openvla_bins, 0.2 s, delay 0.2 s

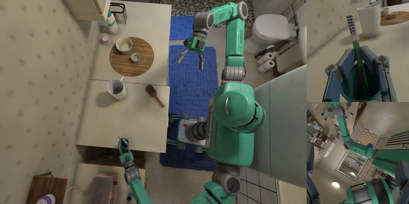R 185 -180 743, -24 93 26, 93 15 32, 116. L -199 250 929, -33 -90 30, 94 -32 9, 10. Camera 1091, 0 -26 -97

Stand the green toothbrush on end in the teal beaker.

128 128 128 128 128 128 255 128 128 129 128 128 128 0
